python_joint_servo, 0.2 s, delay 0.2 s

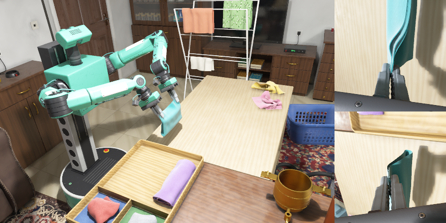R joints 110 32 -101 99 -101 70 -31, 686 -97 973, 52 10 -85, -83 -17 -53, 5. L joints 117 28 -110 98 84 -64 -27, 685 82 973, 52 -9 -85, -84 15 -52, 4. Torso joints 488. Base. Camera 1292 -1071 1668, -43 75 -51, 88 47 -7
right.servo_j([1.919, 0.561, -1.760, 1.729, -1.758, 1.215, -0.539])
right.gripper.move(0.005)
left.servo_j([2.038, 0.489, -1.917, 1.715, 1.465, -1.117, -0.472])
left.gripper.move(0.004)
torso.move(0.488)
base.move(0.000, 0.000, 0.000)

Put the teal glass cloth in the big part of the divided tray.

right.servo_j([1.915, 0.601, -1.759, 1.748, -1.758, 1.200, -0.553])
right.gripper.move(0.006)
left.servo_j([2.039, 0.450, -1.914, 1.696, 1.470, -1.134, -0.457])
left.gripper.move(0.000)
base.move(0.001, -0.117, 0.000)
